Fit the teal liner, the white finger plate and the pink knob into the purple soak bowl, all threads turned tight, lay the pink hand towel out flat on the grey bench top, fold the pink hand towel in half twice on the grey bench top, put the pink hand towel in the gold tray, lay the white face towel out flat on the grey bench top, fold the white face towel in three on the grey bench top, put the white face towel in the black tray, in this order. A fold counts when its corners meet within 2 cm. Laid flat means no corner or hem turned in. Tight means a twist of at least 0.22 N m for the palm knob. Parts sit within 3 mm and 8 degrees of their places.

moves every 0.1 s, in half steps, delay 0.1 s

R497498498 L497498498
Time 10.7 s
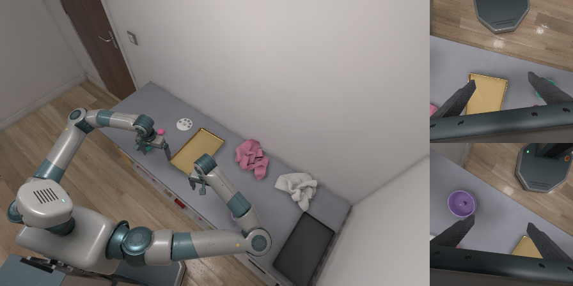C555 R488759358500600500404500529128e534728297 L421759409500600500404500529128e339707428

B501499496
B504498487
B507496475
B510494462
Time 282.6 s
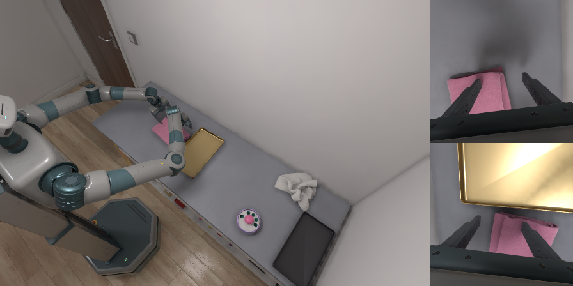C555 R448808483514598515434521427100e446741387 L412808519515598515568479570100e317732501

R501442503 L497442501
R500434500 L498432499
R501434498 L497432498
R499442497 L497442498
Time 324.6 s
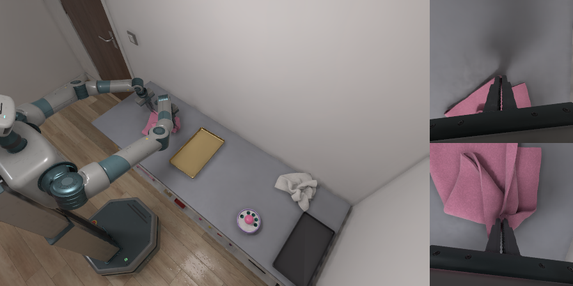C555 R426813502505600506567492574005e428726414 L384809537510599510567486573004e295732508

hold
hold
R501492496 L485496490
R506482495 L469496481499500502500
R512468496 L448494469498500503500e459496510
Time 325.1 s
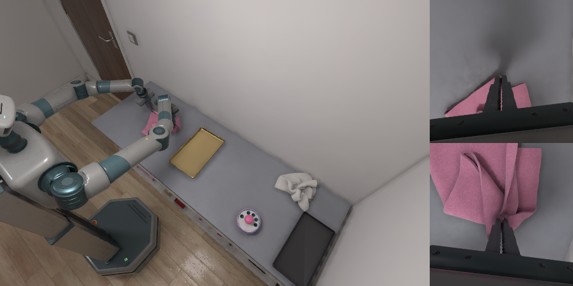C555 R426812502505600506567492574005e429726414 L383809536510599510566486573004e293732509

R518460495 L438494459494500505500
R525454495 L431496455494500505500
R529454493 L432502451493500507500
R537460492 L432512448493502507500
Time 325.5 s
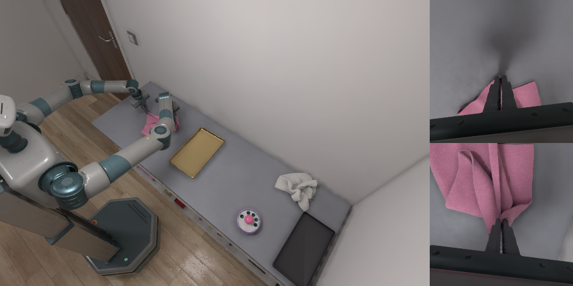C555 R428806502503600507567493574005e431722413 L373808529508599508567489573004e283732510

R547466491 L432520451493504510500
R548474490 L440524461495504511500
R523482494 L466516464495504507500
R512490494 L483510479
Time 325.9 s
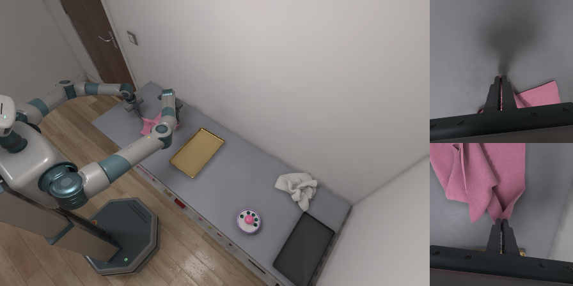C555 R434800501504600506567493574005e433719412 L363812521504600504569494572004e276733510

R506494495
hold
hold
hold
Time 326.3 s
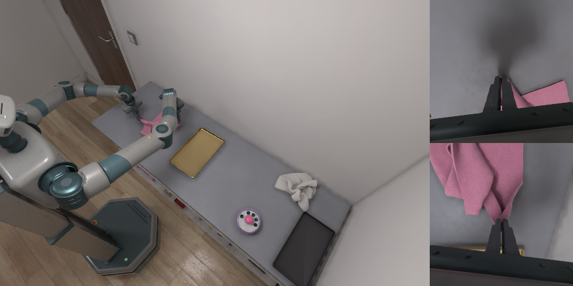C555 R436800501504600506567492574005e434719412 L361813520503600503569496572004e275734510

hold
L501496496
R501498496
L502496497
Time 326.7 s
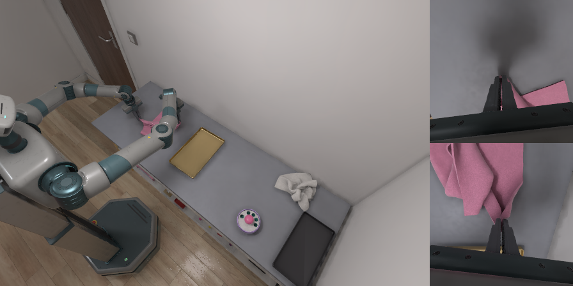C555 R435800501504600506567492574005e434719412 L361813520503600503569496572004e275734510

hold
hold
hold
L515480503499500502531
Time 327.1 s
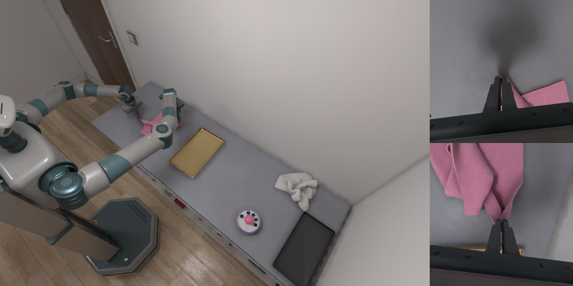C555 R436800501504600506567492574005e434719412 L362813520503600503569496572004e275734510

L532462510497498501536
L546446515496496502500
L550444515498496503506
L553444515498496503500
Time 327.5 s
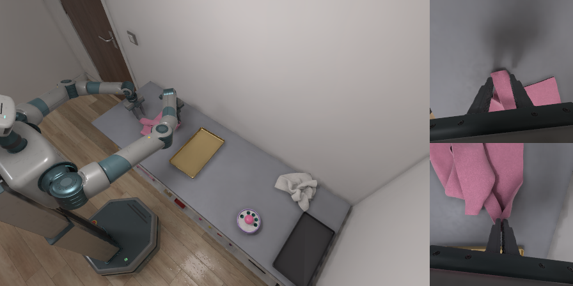C555 R436800501505600506567492574005e434719412 L368805522502600501568498573045e282731511

L551446514
L538462509499498502500
hold
hold
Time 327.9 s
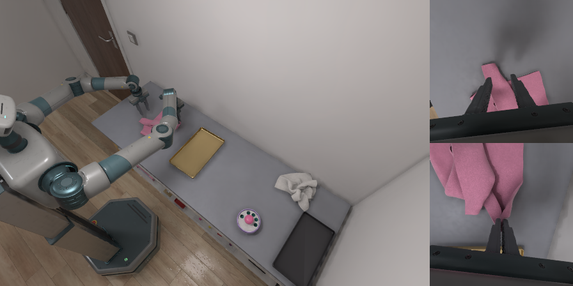C555 R436800501504600506567492574005e434719412 L375799524500600500567500574045e290727511

hold
hold
R499496494 L501496496
R500496490 L500498490 B502502500
R500498483 L500498486 B504504500
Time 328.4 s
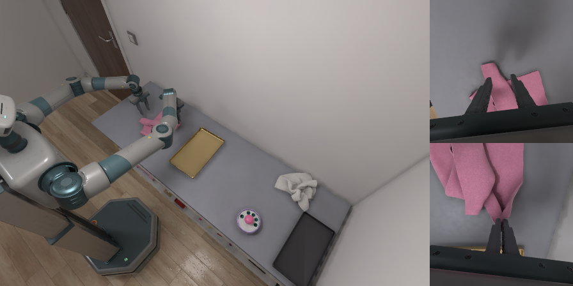C555 R436799501505600506567492574005e434719412 L375798524501600500567499574045e290727511

R499498480 L499498480 B507505500
R498500474497500501500 L499500477 B509506500
R500498468 L499498470 B510508500
R500498466 L498498464 B511509500
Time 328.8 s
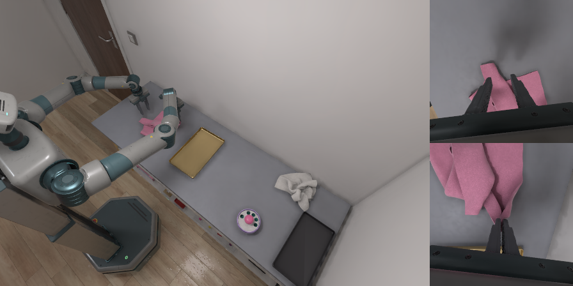C555 R436800501504600505567493574005e438719413 L376799525501600500567499574045e290728515

R497498462 L497496462 B511510500
R497498462 L498498460 B512510500
R498498460 L498498460 B512509499
R499498463 L499498463 B511508499
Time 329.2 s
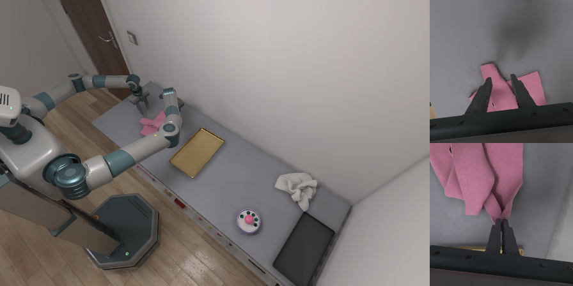C555 R435799502505600505567493574005e443719414 L375798525501600500567499574045e290729522

R502498465 L501498467 B510508500
R500498468 L499498470 B508507500
R498496474 L497498476 B507506500
R498498482 L498498482e504498501 B504504500
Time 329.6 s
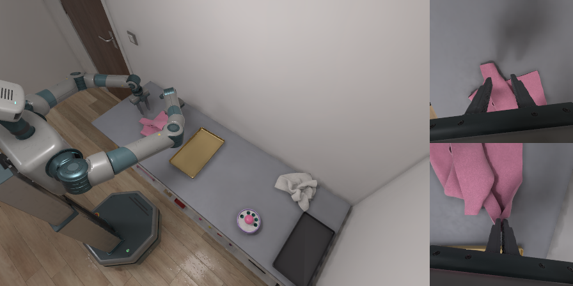C555 R436800501504600505567493574005e447720414 L376799525501600500567499574045e290730526

hold
hold
hold
R499498497
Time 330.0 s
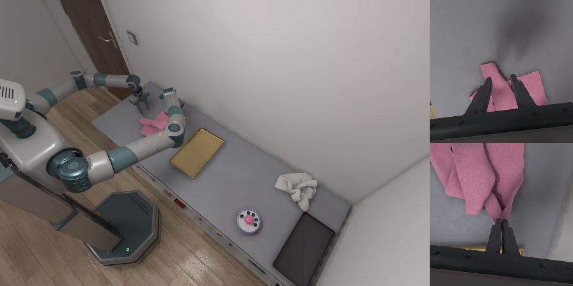C555 R436799501504600505567493574005e447720414 L375798524501600500567499574045e290729527

hold
hold
hold
hold
L515504506499498502500
